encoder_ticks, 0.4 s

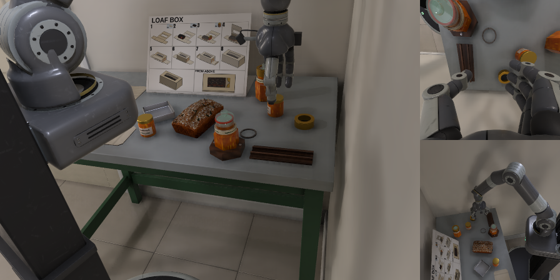R joints 10 36 -10 108 -1 44 -58, 553 -160 158, -1 1 -100, 93 35 -1, 77, tips 0 -51 176, 30 49 178, 0 49 178, -30 49 178. Torso joints 897. Base. Camera -179 -592 568, 60 58 -56, 63 -76 -11
2157,2453,1929,3279,2033,2549,1383,77,0,-51,176,30,49,178,0,49,178,-30,49,178,897,0,0,2048

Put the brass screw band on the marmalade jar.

2179,2603,1920,3087,2053,2596,1435,77,0,-52,176,30,49,178,0,49,179,-30,49,178,897,0,0,2048
